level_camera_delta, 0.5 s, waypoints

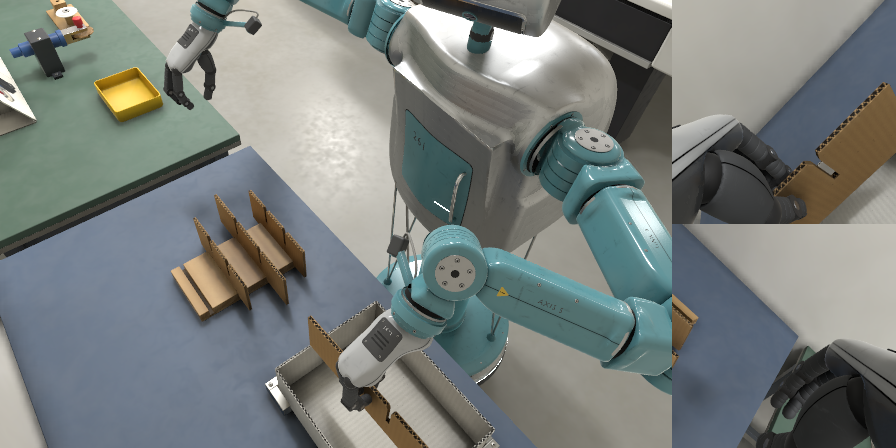R -267 598 815, 0 100 0, -80 0 -60, 25, tips 15 27 124, 21 67 125, 4 67 125. L 40 641 257, 2 100 -6, 79 2 61, 1, tips 15 -37 124, 20 -54 125, 4 -54 125. Base. Camera 811, 0 77 64, 100 0 0

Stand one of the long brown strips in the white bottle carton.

R500500500500500500501t500500500i500500500m500500500 L495553498502504500499t501490496i500507497m500504499 B500500500
